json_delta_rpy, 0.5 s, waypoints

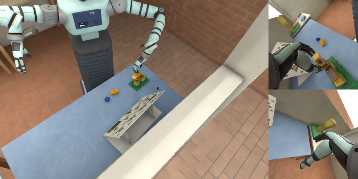R 450 -379 485, 0 0 -100, 94 -34 0, 81, tips 13 -10 103, 18 89 104, 3 89 105. L 423 255 179, 0 0 -100, -41 91 0, 48, tips 13 -9 105, 18 -70 105, 3 -69 106. Camera 1169 -124 1156, -50 24 -83, 36 93 6

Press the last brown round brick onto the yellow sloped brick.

{"right": {"position": {"x": 0.1, "y": 0.4, "z": 0.1}, "rotation": {"roll": -0.3, "pitch": 0.2, "yaw": 0.6}, "thumb": {"thumb_x": -0.1, "thumb_y": 0.0, "thumb_z": 0.0}}, "left": {"position": {"x": 36.2, "y": 45.9, "z": 6.3}, "rotation": {"roll": 0.1, "pitch": 0.1, "yaw": 7.8}, "grip": 0.59, "thumb": {"thumb_x": 0.1, "thumb_y": -0.1, "thumb_z": 0.0}, "index": {"index_x": 0.0, "index_y": -0.2, "index_z": 0.0}, "middle": {"middle_x": 0.1, "middle_y": 0.0, "middle_z": -0.8}}}
